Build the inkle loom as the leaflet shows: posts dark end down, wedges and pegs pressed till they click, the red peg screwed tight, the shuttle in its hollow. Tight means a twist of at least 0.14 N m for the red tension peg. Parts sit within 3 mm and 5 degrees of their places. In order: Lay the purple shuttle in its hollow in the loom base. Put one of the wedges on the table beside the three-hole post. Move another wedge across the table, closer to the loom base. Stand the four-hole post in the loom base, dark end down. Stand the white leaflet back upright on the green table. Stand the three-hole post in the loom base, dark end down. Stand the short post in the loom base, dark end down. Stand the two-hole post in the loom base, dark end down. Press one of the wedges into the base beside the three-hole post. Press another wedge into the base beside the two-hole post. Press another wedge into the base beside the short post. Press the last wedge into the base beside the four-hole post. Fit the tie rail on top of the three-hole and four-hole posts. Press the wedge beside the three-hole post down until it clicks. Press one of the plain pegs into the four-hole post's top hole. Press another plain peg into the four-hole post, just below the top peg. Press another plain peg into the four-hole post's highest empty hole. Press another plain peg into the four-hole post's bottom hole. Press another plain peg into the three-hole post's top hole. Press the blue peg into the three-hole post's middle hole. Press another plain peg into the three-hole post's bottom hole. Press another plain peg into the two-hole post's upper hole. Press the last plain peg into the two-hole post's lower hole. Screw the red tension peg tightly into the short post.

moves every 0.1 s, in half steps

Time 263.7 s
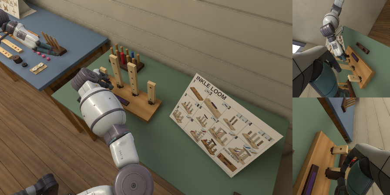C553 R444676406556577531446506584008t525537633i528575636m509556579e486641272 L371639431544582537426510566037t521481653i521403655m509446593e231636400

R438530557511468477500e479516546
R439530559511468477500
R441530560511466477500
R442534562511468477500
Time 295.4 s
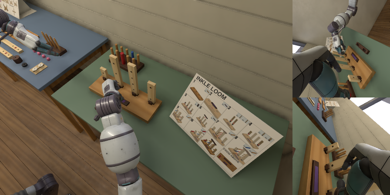C553 R458678392532581550451469582017t524532633i525585635m509554593e481689246 L371639431544582537426510566037t521481653i521403655m509446593e231637400

R506530470496526529500
R508542471498526529500
R507546474496522525500
R507540478497518520500
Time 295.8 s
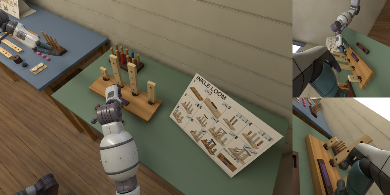C553 R459686385522588542475463590017t524532633i525585635m509554593e478697241 L371639431544582537426510566037t521481653i521403655m509446593e231637400

R505530485499514515500
R503524490500510511500
hold
hold
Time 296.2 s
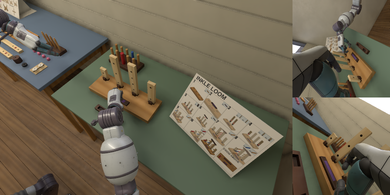C553 R460691383519589541483462591017t524532633i525585635m509554593e476701238 L371639431544582537426510566037t521481653i521403655m509446593e231637400

R500500500
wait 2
Rt500499501i500501502
Rt500493510i498510512
Rt501481519i496527519
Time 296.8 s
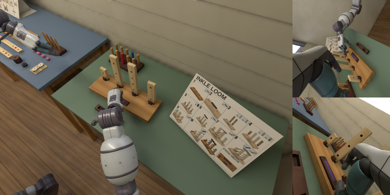C553 R460691383519589541482462591024t525528639i524591643m509554593e476701238 L371639431544582537426510566037t521481653i521403655m509446593e231637400

Rt500463518i497536515
Rt500467510i499531505
Rt498475501i501515500
Rt497490499i500508499
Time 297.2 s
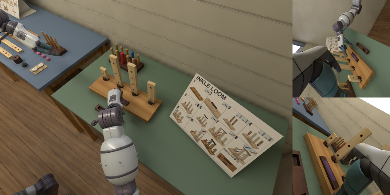C553 R460691383519589541482462591079t524491653i522627653m509554593e476701238 L371639431544582537426510566037t521481653i521403655m509446593e231637400

Rt497493498
Rt498497499
R494494500500502504500t499506501i499498501
R485486501499504509500t500511501i500495501
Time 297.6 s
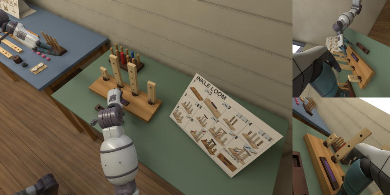C553 R459690383517590540484462591080t521490653i521627654m509554593e476701238 L371639431544582537426510566037t521481653i521403655m509446593e231637400

R472476504497508516500t500514501i500492501
R462468506494510524500t500512500i500490501
R459464505493512528500t500510500i500490500e500492539
R463466499492514531500t500510500i500490500
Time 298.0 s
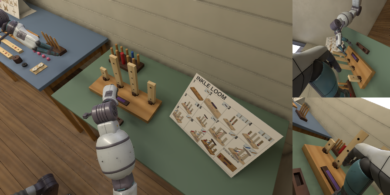C553 R451684384505593536497464593058t521505653i522614655m509554593e475701245 L371639431544582537426510566037t521481653i521403655m509446593e231637400

R472476489492518531500t500511500i500489500
R480482482492518531500t500512500i500489500
R487490477490520531500t500510500i500489500
R495498474490520531500t500508500i500489500
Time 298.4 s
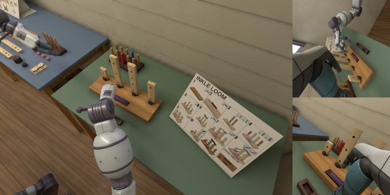C553 R447680380489594531517471594039t522518653i522601655m509554593e474702248 L371639431544582537426510566037t521481653i521403655m509446593e231637400

R498508473490520529500t500501500i500495500
R500516472492522529500t500501500i500495500
R502524471491522527500
R504538471491524527500t500510499i501489499m500500498
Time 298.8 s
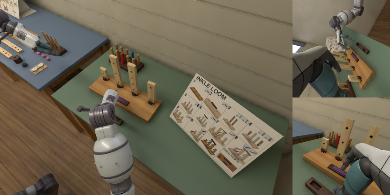C553 R446684374475593528535481592034t521520653i522595655m509554593e472706245 L371639431544582537426510566037t521481653i521403655m509446593e231637400

R507548472491524527500t500501500i500499500m499500500
R507560474491524527500t500506499i500494499
R508558476492522524500t500497500i499504500
R507552480494518519500m500500501
